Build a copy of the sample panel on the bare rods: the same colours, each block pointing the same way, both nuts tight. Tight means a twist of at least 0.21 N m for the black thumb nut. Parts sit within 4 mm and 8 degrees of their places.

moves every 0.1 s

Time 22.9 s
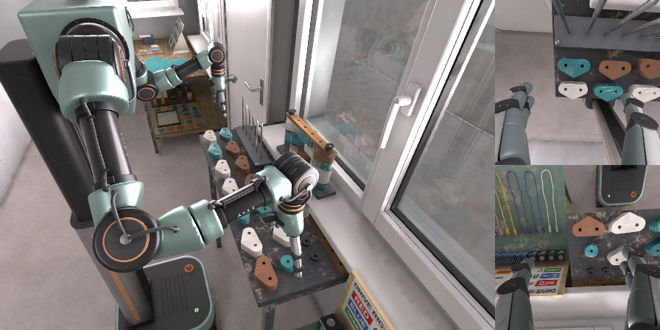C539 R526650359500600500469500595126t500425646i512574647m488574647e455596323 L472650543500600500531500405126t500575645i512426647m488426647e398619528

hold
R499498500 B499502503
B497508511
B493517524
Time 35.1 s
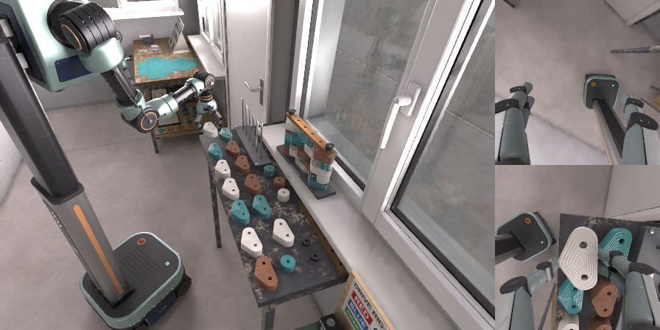C539 R458673539500600508588496548052t500465645i512535646m488534646e410622471 L347650602500600500579500438126t500575645i512426647m488426647e294619549

R508477495500482496500
R508480497500481496500
R508482496500481496500
R508483495500482496500
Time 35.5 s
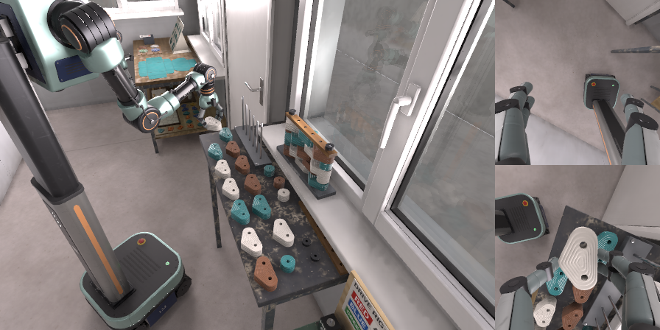C539 R461665537503600509571492570052t500465645i512534646m488534646e411622471 L347650602500600500579500438126t500575645i512426647m488426647e294619549

R508485494500482496500
R509486495500481496500
R509487495500481496500
R508487495500482496500
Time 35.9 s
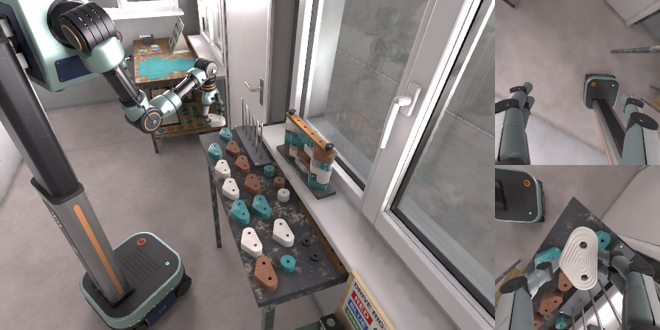C539 R465660536506599510549488586052t500465645i512534646m488534646e413622470 L347650602500600500579500438126t500575645i512426647m488426647e294619549

R508488495499481496500
R507488495499481496500
R507489495499481496500
R507490495499482497500
